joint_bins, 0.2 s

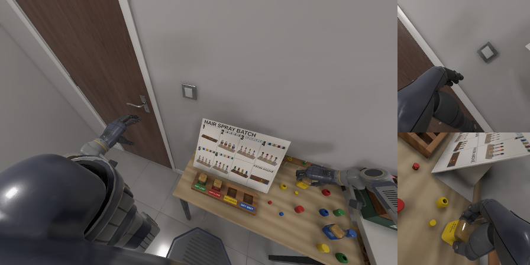R joints 53 66 -92 42 116 -65 -106, 560 -360 72, 17 -3 -98, 20 98 0, 37, tips 15 21 124, 24 73 125, 6 73 125, -10 41 57, -22 41 52. L joints 92 6 -15 114 78 -81 -58, 366 451 293, 71 1 -71, -71 -1 -71, 96, tips 15 12 123, 21 -106 124, 4 -106 125, -13 -107 122, -28 -104 102. Torso joints 732. Base. Camera 107 30 731, 62 26 -74, 39 -92 0

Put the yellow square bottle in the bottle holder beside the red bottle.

151 130 119 174 120 133 152 58 129 130 127 128 127 127 128 128 128 128 128 127 128 128 128 128 128 128 128 128 128 128 255 128 128 128 128 128 128 128 128 128 128 128 128 128 128 128 128 128 128 128
